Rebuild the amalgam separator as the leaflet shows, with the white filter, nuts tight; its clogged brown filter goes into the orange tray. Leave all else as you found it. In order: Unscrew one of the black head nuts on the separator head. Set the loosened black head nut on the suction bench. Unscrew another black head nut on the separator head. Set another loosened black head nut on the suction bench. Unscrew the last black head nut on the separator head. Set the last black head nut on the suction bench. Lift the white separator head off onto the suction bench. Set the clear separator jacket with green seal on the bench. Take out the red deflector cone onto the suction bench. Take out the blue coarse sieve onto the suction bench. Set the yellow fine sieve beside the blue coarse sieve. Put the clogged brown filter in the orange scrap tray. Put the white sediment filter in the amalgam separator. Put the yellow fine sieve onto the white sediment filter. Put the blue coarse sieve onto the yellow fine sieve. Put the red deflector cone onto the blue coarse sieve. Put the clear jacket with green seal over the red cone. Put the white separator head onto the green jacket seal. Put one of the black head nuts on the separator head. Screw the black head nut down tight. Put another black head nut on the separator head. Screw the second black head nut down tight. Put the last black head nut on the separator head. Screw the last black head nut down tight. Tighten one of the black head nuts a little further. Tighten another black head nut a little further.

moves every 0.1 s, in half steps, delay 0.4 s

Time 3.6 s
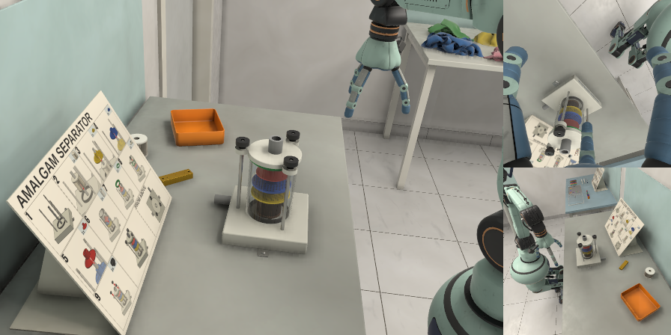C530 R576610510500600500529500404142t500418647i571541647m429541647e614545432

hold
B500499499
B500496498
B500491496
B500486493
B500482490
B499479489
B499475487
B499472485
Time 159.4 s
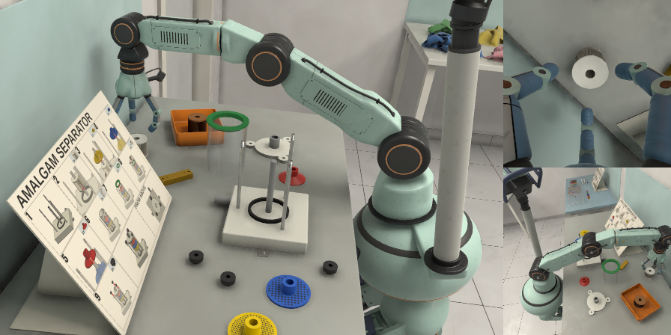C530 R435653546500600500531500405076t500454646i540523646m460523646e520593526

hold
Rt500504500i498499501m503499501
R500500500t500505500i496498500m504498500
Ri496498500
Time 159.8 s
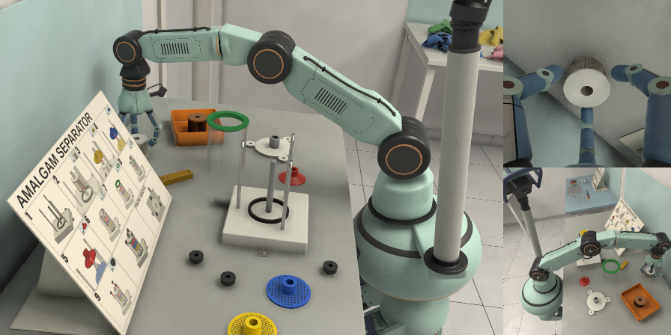C530 R435662546500600500531500405065t500459646i535520646m465520646e520592526

Rt500504500i496498500m504497500
Rt500505500i496498500m504498500
Rm504498500
Rt500501500i499499500m501499500
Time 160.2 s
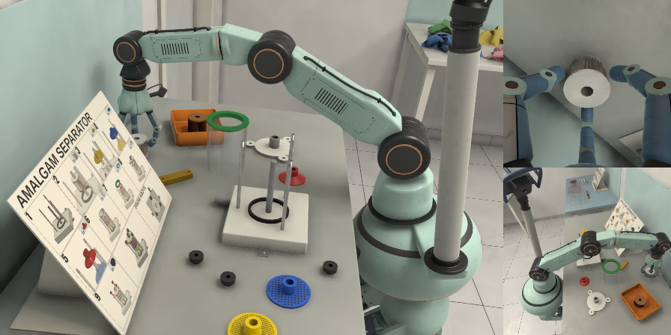C530 R435662546500600500531500405058t500463646i532519646m468519647e520592526

R500500500498500499500t500510496i487492495m514492495
Rt500520492i475485488m526485488
Rt500527488i467481481m533480481
Ri468482482
R500496500i468482483m531481482
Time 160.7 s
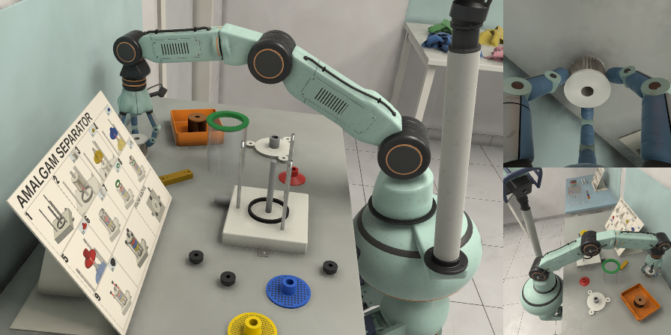C530 R435662546500600500531500405052t500466647i530517647m470517647e520592526

R500472500
R501448498
R501460498
R500486500
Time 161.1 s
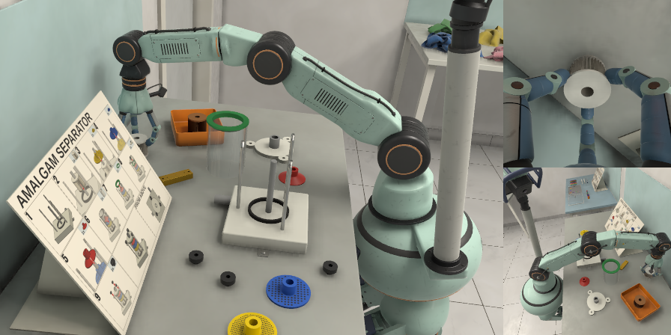C530 R435662546500600499531499405048t500468646i528516645m473516646e520593526

hold
hold
B499501500
B493505503
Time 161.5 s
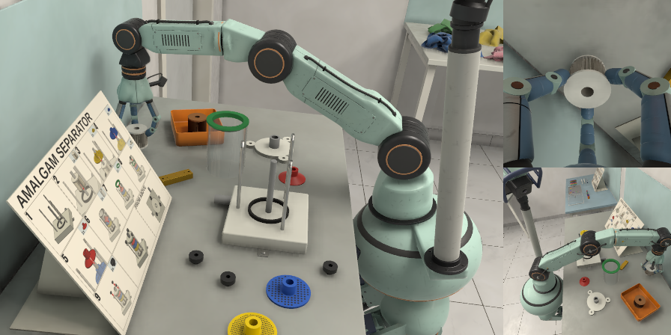C530 R436654546500600499531500405048t500468646i528516645m473516646e520592526

B481513509
B470520515
R506494495502500501500 B462525518
B460527519
B464525517
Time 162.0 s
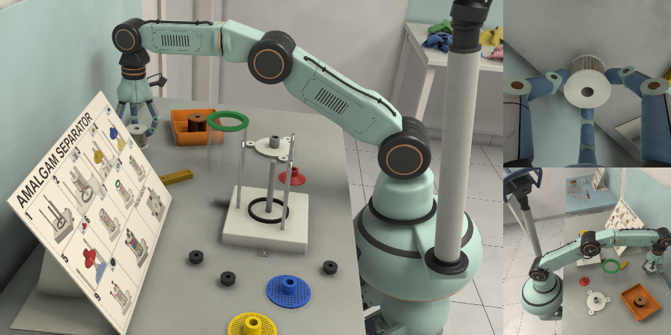C530 R436655545500600499531499405048t500468646i528516645m473516646e521592525

B474518512
B485510507
hold
hold
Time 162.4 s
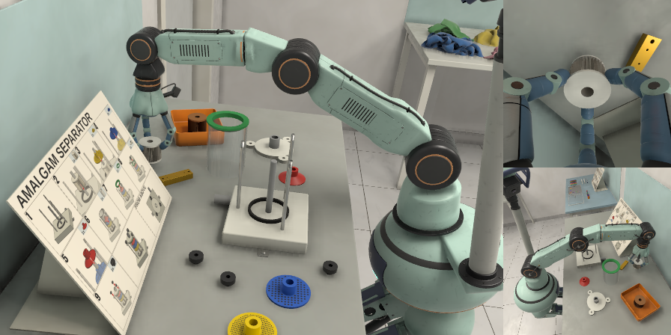C530 R450654526500600500536500407048t500468646i528516645m473516646e535592510

hold
hold
hold
hold
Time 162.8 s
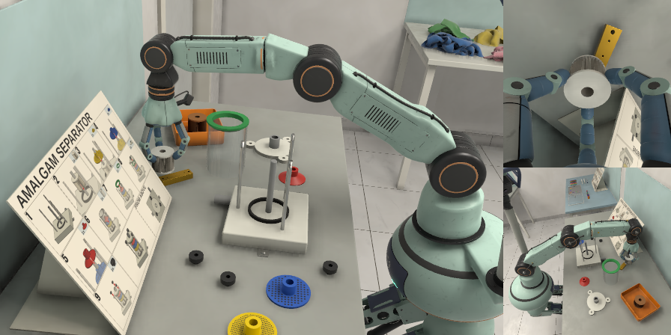C530 R457654516500600500538500408048t500468646i528516645m473516646e543592503

Ri468483483m531480482
hold
hold
R520484486
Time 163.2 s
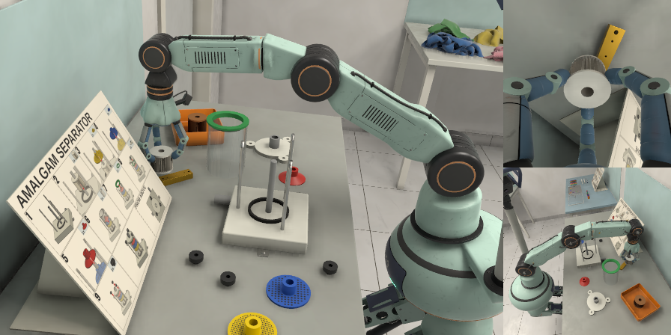C530 R457654517500600500538500408048t500468646i528516645m473516646e542592504

R541470467
R563474451
R575488443
R578478443500502500500
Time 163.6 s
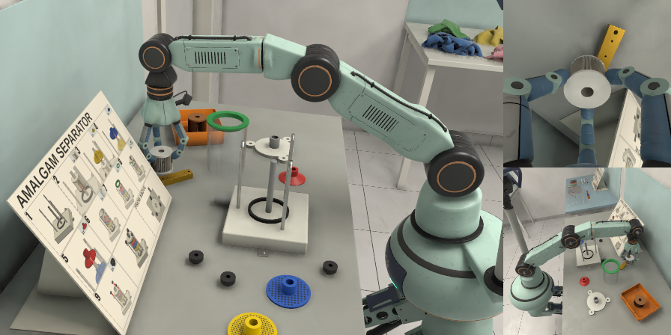C530 R457654516500600500538500408048t500468646i528516645m472516646e542592504

R573456449500506500500
R558432460498510499500
R546416474500512497500
R541410480500512497500
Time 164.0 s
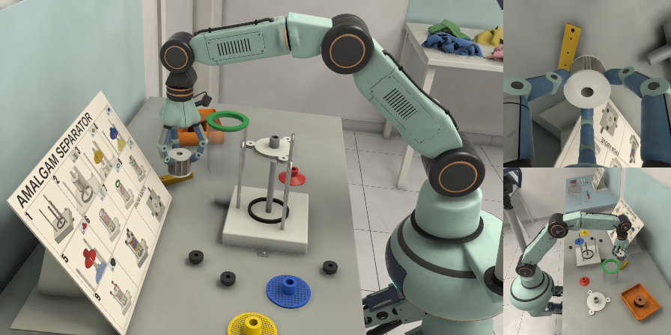C530 R471649505499600500538500407048t500468646i528516645m472516646e555574498

R542408478500512497500
R545410475498514499500
R546410474498516499500
R550414472500516497500
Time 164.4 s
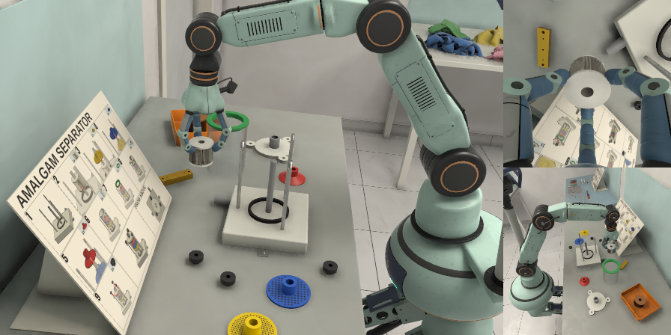C530 R484634498499600500531500405048t500468646i528516645m472516646e569560494

R559424469501518498500
R571446461500522500500
R582466454498526499500
R584478451498528499500
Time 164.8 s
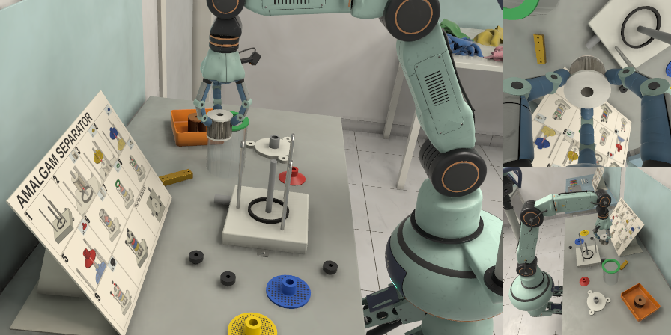C530 R494614492499600500520500402048t500468646i528516645m472516646e580553492

R582492454498526499500
R562528464500520497500
R538564477500512497500
R516576490
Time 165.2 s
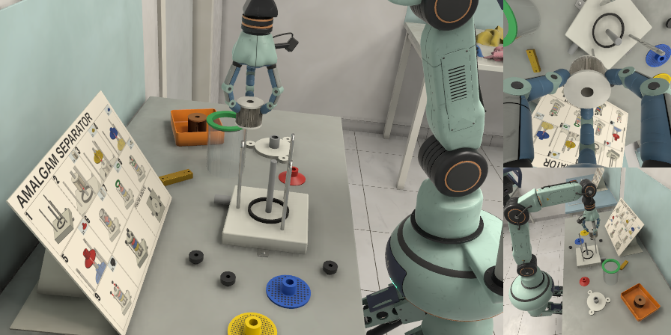C530 R510603483499600500502500400048t500468646i528516645m472516646e595547491

R505566497498502499500
R501538498
hold
R500500500
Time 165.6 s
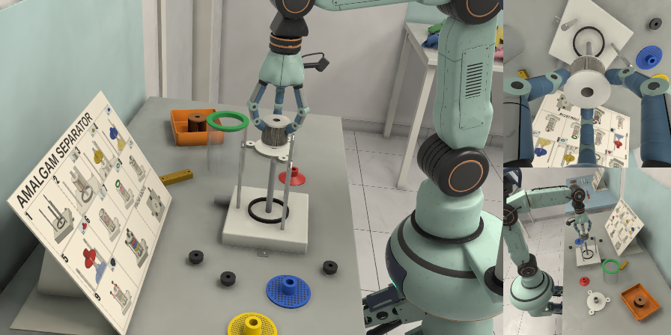C530 R522612476500600500490500401048t500468646i528516645m472516646e607544492

hold
R500500500
R500506500
R502512501
R502514501
R500512500
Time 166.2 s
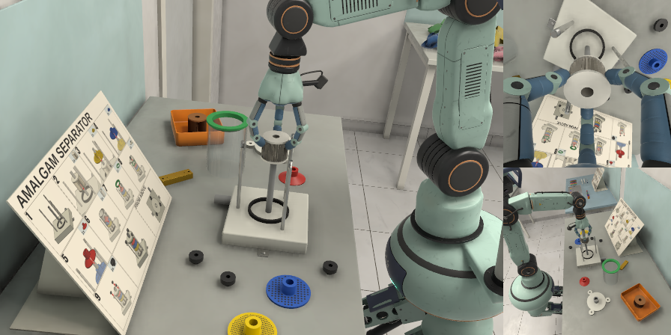C530 R522619476500600500489500401048t500468646i527516645m472516646e607544492

hold
R500502500
hold
hold
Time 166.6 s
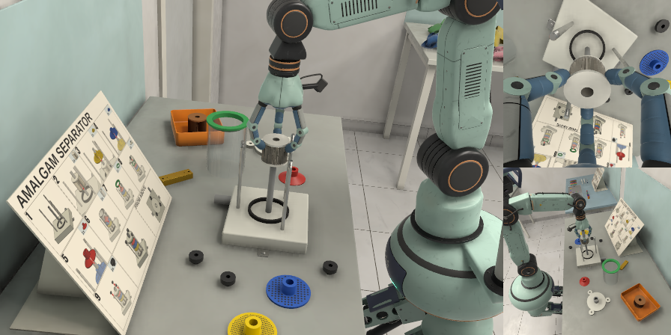C530 R523621476500600500489500401048t500468646i527516645m472516646e607544492

R500528500
R501558498
R500570500
R500572500
R502574501
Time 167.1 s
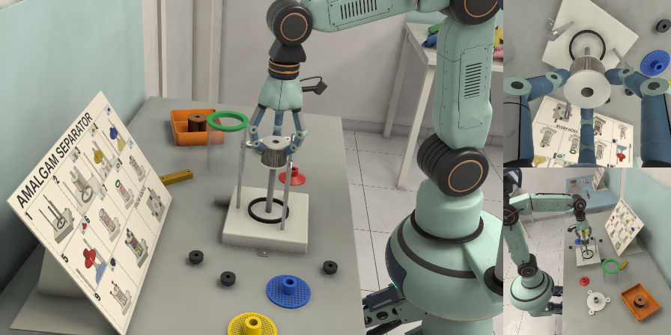C530 R523622476500600500489500401048t500468646i527516645m472516646e607544492

R503572500
R502562501
R502552501t500525490m532482482
R502538501
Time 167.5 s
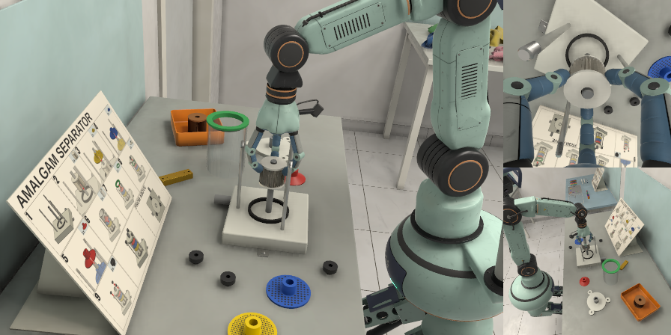C530 R523636476500600500489500401048t500468646i527516645m472516646e603544491

R500524500
R500510500
hold
hold
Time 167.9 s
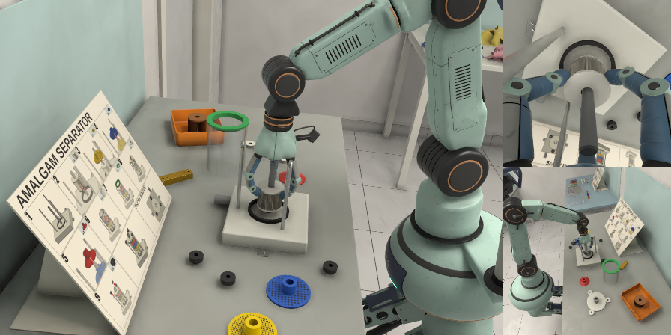C530 R523651476500600500489500401048t500469646i527517645m472516646e598546490

Rt500519493i476486489m525485488
R500502500t500507498i491495497m509495497
Rt500499500i501500500m499500500
R500496500t500497500i502502500m497501500
R500466500t500495500i504502500m496502500
R500430500t500489500i509505500m491505500
R500404500
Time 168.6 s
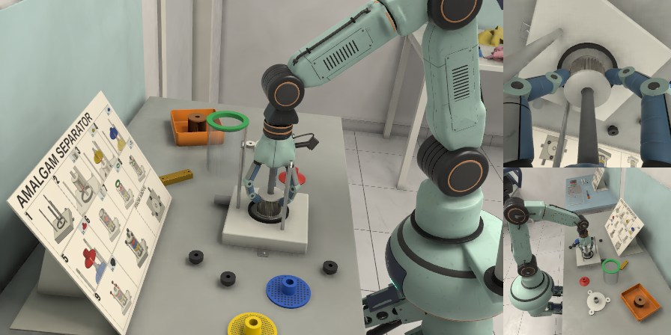C530 R523654476500600500489500401048t500468646i528516646m472516646e596546490

R500396500t500494501i506503501m495503501
R498394499
R500394497i500499500m501500500
R499400483t500504499i494496499m506497499
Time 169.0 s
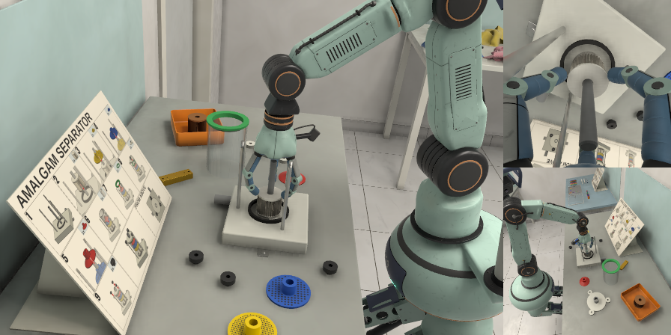C530 R523646476500600500489500401059t500462646i532519646m467519646e600545491

R497418463t500505500i496498500m504498500
R492460433t500504499i495498499m505497499
R489498406t500512498i486492497m514492496
R486512393t500504500i496498500m503498500
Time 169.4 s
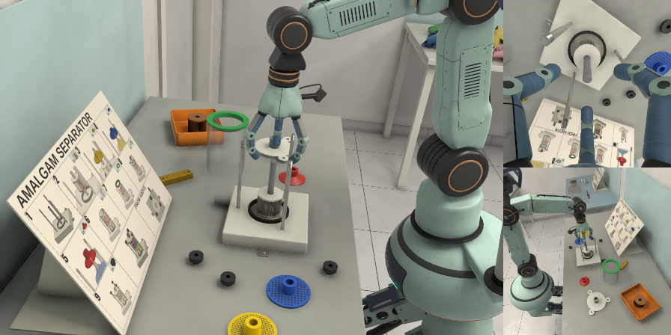C530 R523623476500600500489500401072t500456647i538522647m462522647e607544492

R487518392t500507499i492495498m508495498
R488528397t500500501i502501502m498501502
R490540402t500506499i493496499m507496499
R490556407t500498501i503501502m498501502
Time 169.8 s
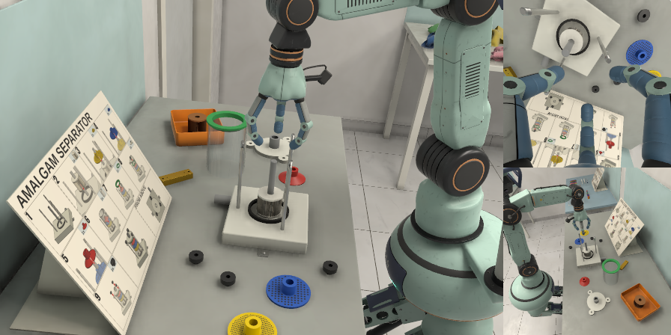C530 R522612462500600500489500401057t500462646i531518645m469518646e603544491

R490566413499498502500t500499501m498502501
R491570416
R491570416
R491568416i501501500
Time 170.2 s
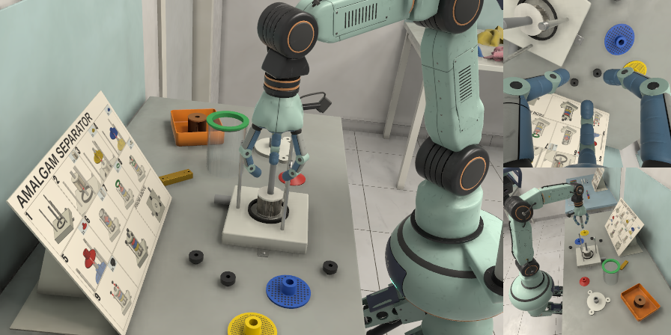C530 R519618440500600501489501401046t500468646i526515646m474515645e593548484

R489568417m499500500
R490570420
R490570423
R492568435
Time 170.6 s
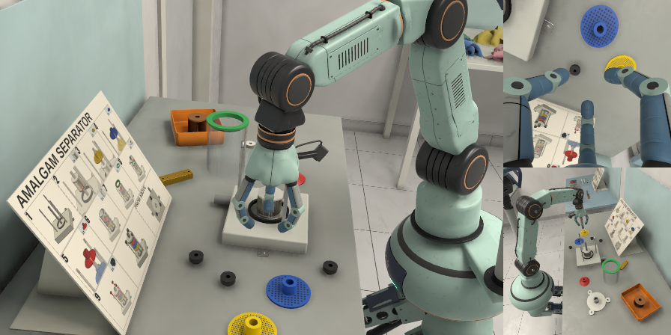C530 R517633421500600501490501401049t500467647i528516647m472517646e584553474

R494560452
R498534475
hold
hold
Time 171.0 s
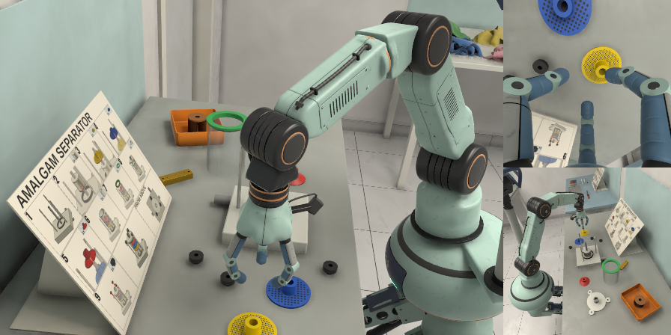C530 R515648403500600501490501401050t500467647i529516647m472517646e576562461

hold
R497532500
R497562500t500504500i496498500m503498500
R498560499t500505498i494496498m506496498
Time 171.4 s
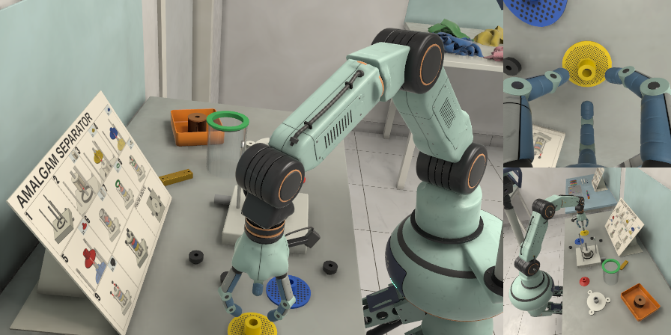C530 R514656397500600500490500401050t500467647i529516647m472517646e573567456

R500542500t500503500i497498500m503498500
R502522501t500506499i492496498m508496498
Rt500498501i501501501m499501501
Rt500506498i492495497m508496497
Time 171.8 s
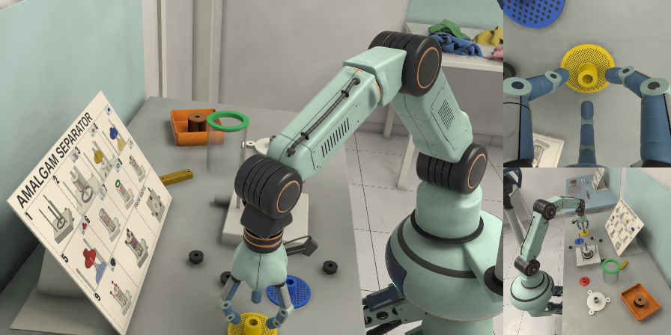C530 R514662397500600500490500401049t500468647i528516647m472516646e571569455

Rt500503501i498499501m502499501
Rt500503501
Rt500502501i499500502m500500502
Rt500504500i497499501m502498501
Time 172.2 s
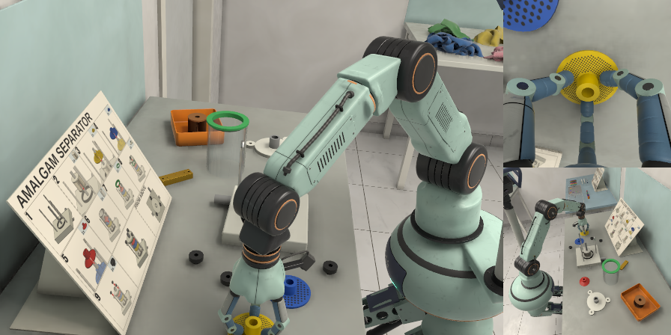C530 R514668397500600500490500401036t500473646i522513645m478513645e570570454

Rt500505500i496498500m503498500
Rt500504500i496497500m504498500
Rt500504500i496497500m504498500
Rt500503499i496497498m504498498
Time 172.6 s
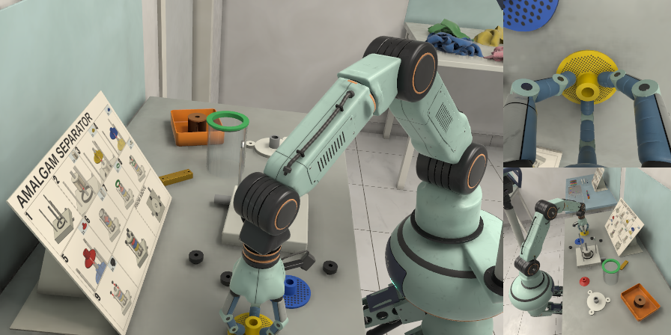C530 R514668397500600500490500401031t500476647i520512646m480512646e570570454

Rt500510495i487492492m512493493
Rt500517491i479488486m521488487
Rt500519490i476487485m523487486
Rt500518491i477487486
hold
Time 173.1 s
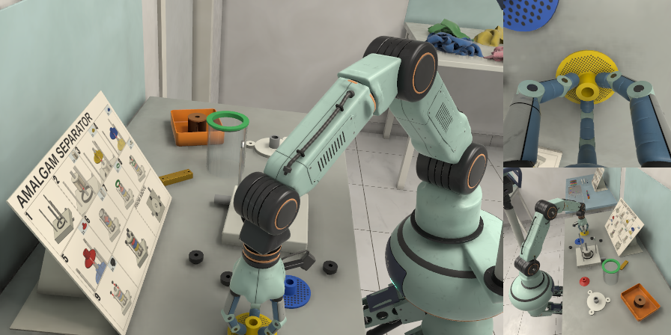C530 R514668397500600500490500401024t500480647i517510647m482510647e570570454

hold
R499466507
R502432520
R505420544
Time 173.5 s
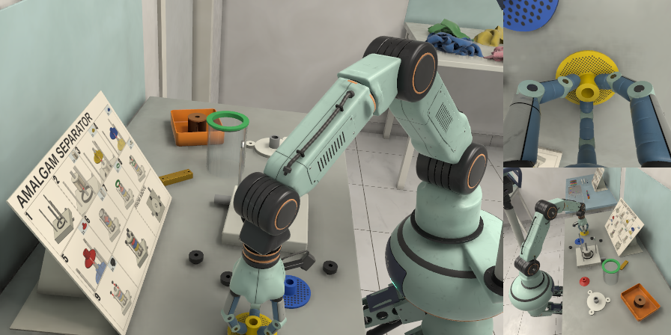C530 R514668397500600500490500401021t500482646i515510646m484509646e570570454

R506422563
R507424572
R509426576i478486485m523490486
R509426576
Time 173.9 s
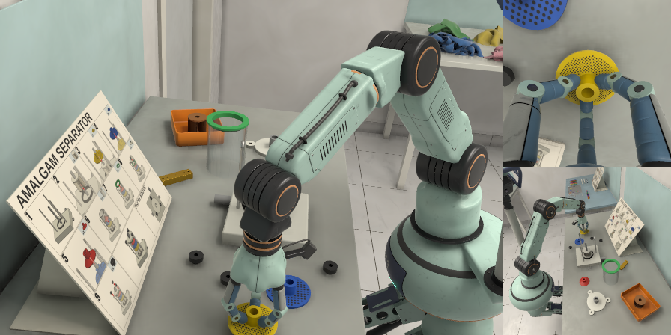C530 R514661399499600500490500401020t500482646i516510646m484508645e572567456

R507426575
R508428573
R508426573501500498500
R508428573
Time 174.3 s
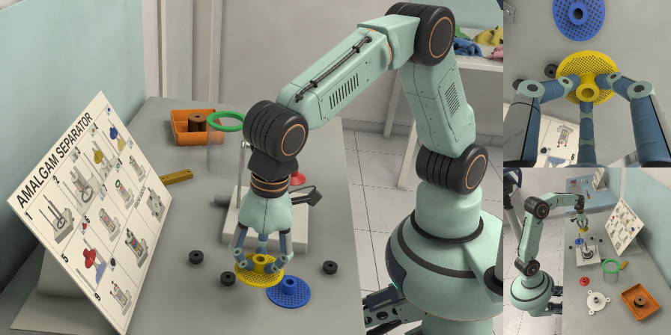C530 R516644414499600499490499401020t500482646i516510646m484508645e580557468

R507428575
R509434579
R509444584
R510460593
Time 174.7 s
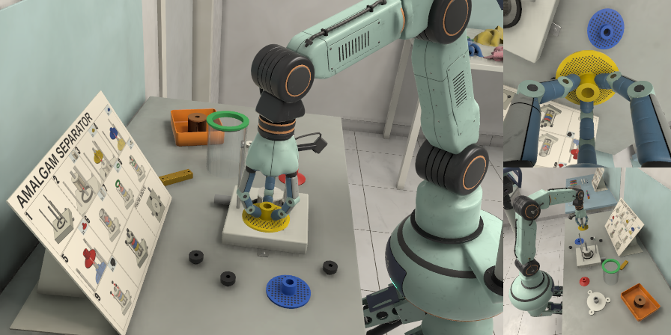C530 R518628430499600499490499401020t500482646i516509646m484509645e589550479

R510476598
R511484601
R510492598
R508526573
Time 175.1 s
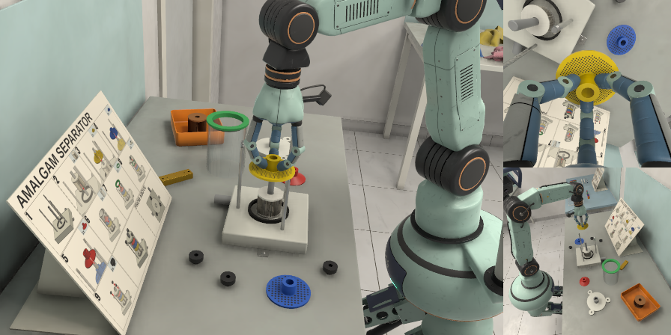C530 R520613448500600499490499401020t500482646i516509646m484509645e598546487

R505564546m522490487
R502578523
R500566506
R500540500
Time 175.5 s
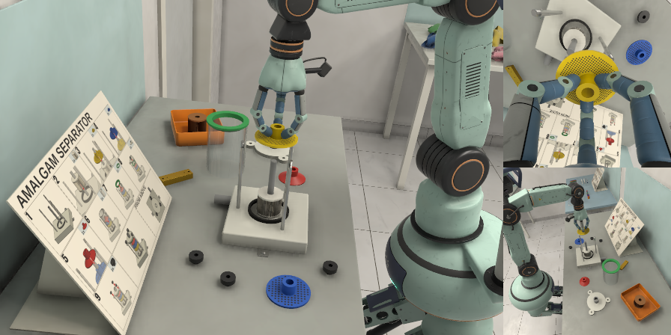C530 R522609470500600499490499400020t500482646i516509646m484509645e606544492

hold
hold
hold
R500506500
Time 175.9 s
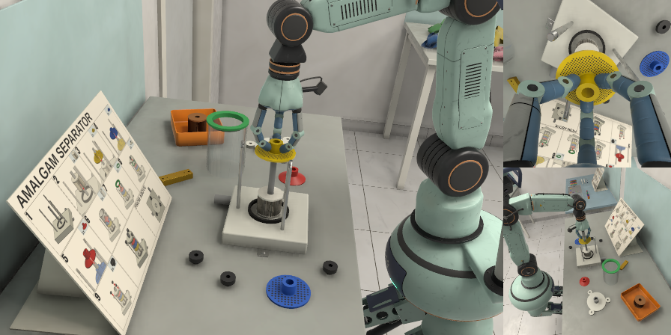C530 R523624476500600500490500400020t500482646i516509646m484509645e607544492

R500514500
R498516499
R498512499i477486485m523491487
R500506500
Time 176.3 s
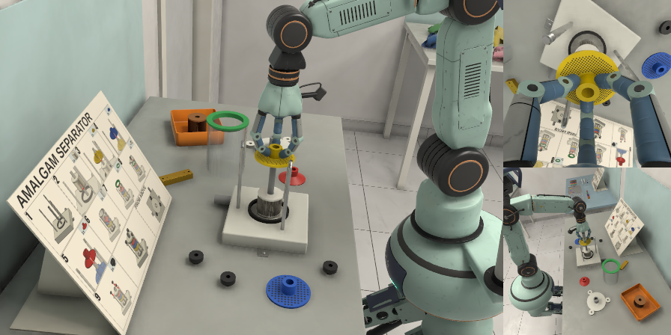C530 R523625476500600500490500400020t500482646i516509646m484509645e606544492

hold
hold
R500534500
R500568500
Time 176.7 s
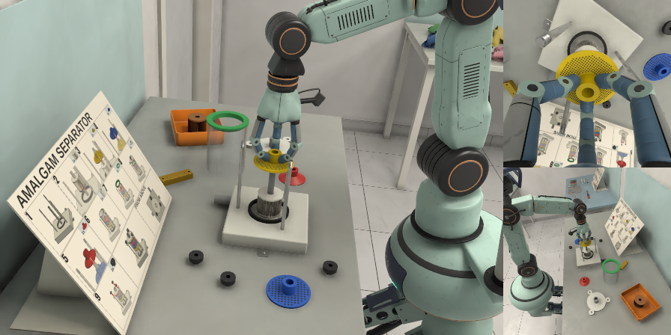C530 R523628476500600500490500400020t500482646i516509646m484509645e605544492

R498578499
R498568499
R500550500
R501532498
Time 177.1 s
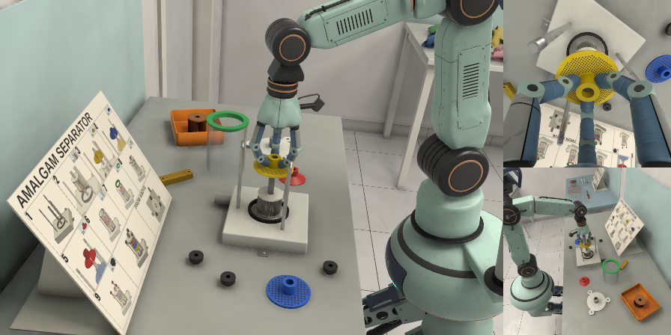C530 R523633476500600500490500400020t500482646i516509646m484509645e605544491

R501514498
hold
hold
R500502500t500513494i482490490m517493492
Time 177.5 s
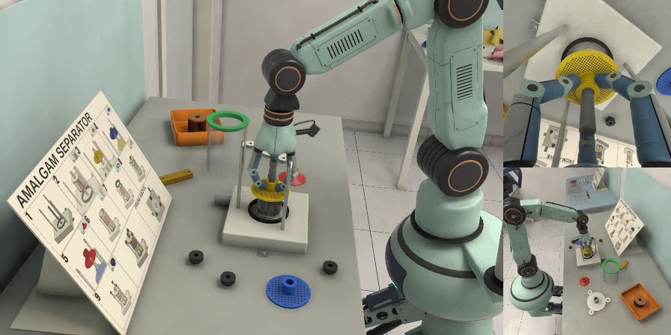C530 R522647476500600500490500400020t500482646i516509646m484509645e599545491

Rt500505498i493496497m506498497
Rt500499500i501500500m499500500
R500496500t500497500i503501500m497501500
R500468500t500495500i504502500m496502500
R500434500t500490500i508505500m492505500
R500410500
R500402500t500494501m495503501
